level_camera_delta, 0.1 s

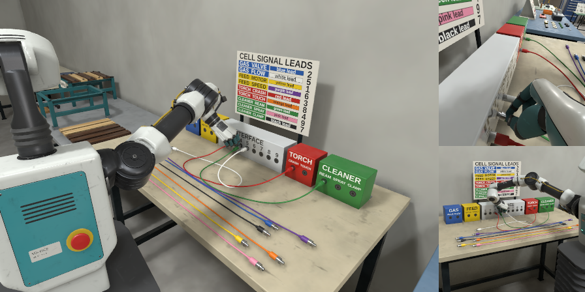R 80 525 1160, 39 87 31, 61 0 -79, 0, tips 13 44 121, 17 52 123, 6 45 63, -10 43 57, -22 42 51. Base. Camera 587, 0 42 91, 100 -1 0

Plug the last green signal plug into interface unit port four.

R501503500500499500500t502498503i499508502m500499510r500498510l501497508 B500500500
